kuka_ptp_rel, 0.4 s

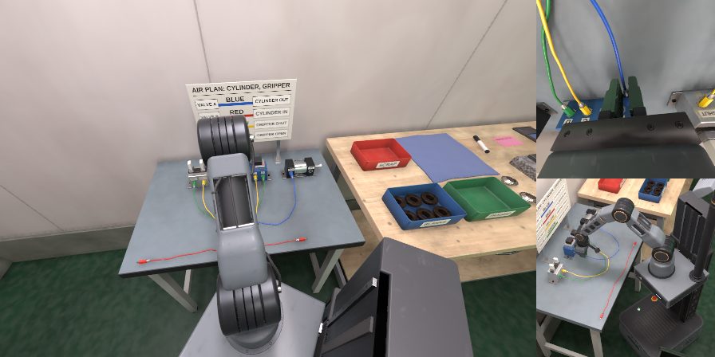R joints 53 39 101 0 37 -1, 348 -387 59, 4 -5 -100, 80 60 0, 13. Torso joints 512. Base. Head -65 46. Camera -26 93 722, 29 -63 -72, -91 -42 0

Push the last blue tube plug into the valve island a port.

PTP_REL {A1 0.37, A2 1.97, A3 -2.17, A4 -1.00, A5 0.56, A6 3.95}
GRIP(0.1)
